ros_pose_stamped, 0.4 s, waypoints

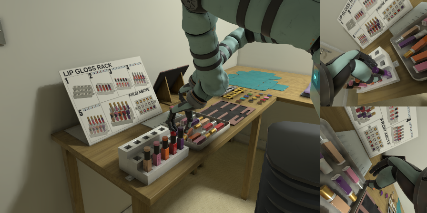R 501 -288 93, -9 -33 -94, 96 -28 0, 22, tips 13 22 105, 18 56 106, 4 57 105. L 444 -17 105, -1 0 -100, -100 0 1, 24, tips 12 -21 104, 18 -58 106, 3 -58 105. Base. Camera 224 652 466, 37 -85 -37, -92 -40 0
right_pose: {position: {x: 0.5010, y: -0.2876, z: 0.0933}, orientation: {x: 0.788, y: 0.590, z: -0.138, w: 0.106}}
right_gripper: {position: 0.0215}
right_thumb: {thumb_x: 0.0132, thumb_y: 0.0223, thumb_z: 0.1048}
right_index: {index_x: 0.0179, index_y: 0.0561, index_z: 0.1057}
right_middle: {middle_x: 0.0038, middle_y: 0.0567, middle_z: 0.1050}
left_pose: {position: {x: 0.4443, y: -0.0175, z: 0.1048}, orientation: {x: 0.707, y: -0.707, z: -0.003, w: 0.002}}
left_gripper: {position: 0.0239}
left_thumb: {thumb_x: 0.0123, thumb_y: -0.0213, thumb_z: 0.1042}
left_index: {index_x: 0.0179, index_y: -0.0577, index_z: 0.1056}
left_middle: {middle_x: 0.0032, middle_y: -0.0579, middle_z: 0.1049}
base: {forward: 0.0000, left: 0.0000, turn_left: 0.000}

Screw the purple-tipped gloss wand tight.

right_pose: {position: {x: 0.5009, y: -0.2877, z: 0.0930}, orientation: {x: 0.789, y: 0.590, z: -0.138, w: 0.105}}
right_gripper: {position: 0.0217}
right_thumb: {thumb_x: 0.0130, thumb_y: 0.0217, thumb_z: 0.1048}
right_index: {index_x: 0.0179, index_y: 0.0560, index_z: 0.1057}
right_middle: {middle_x: 0.0038, middle_y: 0.0567, middle_z: 0.1051}
left_pose: {position: {x: 0.4446, y: -0.0182, z: 0.1046}, orientation: {x: 0.755, y: -0.656, z: -0.003, w: -0.002}}
left_thumb: {thumb_x: 0.0123, thumb_y: -0.0210, thumb_z: 0.1042}
left_index: {index_x: 0.0178, index_y: -0.0575, index_z: 0.1056}
left_middle: {middle_x: 0.0032, middle_y: -0.0580, middle_z: 0.1049}
